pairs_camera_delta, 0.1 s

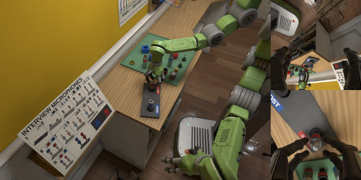R 117 -51 1196, 0 65 76, -77 -49 42, 34, tips 18 -24 146, 18 26 146, -18 24 146, -18 -25 146. L 189 276 773, -18 21 96, -94 26 -23, 126, tips 18 74 147, 18 -74 147, -18 -74 147, -18 74 147. Base. Camera 946, 0 -65 -76

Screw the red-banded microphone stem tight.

R: position x=+0 y=+0 z=+0 grip=-8 thumb thumb_x=+0 thumb_y=+5 thumb_z=+0 index index_x=+0 index_y=-4 index_z=+0 middle middle_x=+0 middle_y=-5 middle_z=+0 ring ring_x=+0 ring_y=+4 ring_z=+0 | L: position x=+0 y=+0 z=+0 | base forward=+0 left=+0 turn_left=+0.0
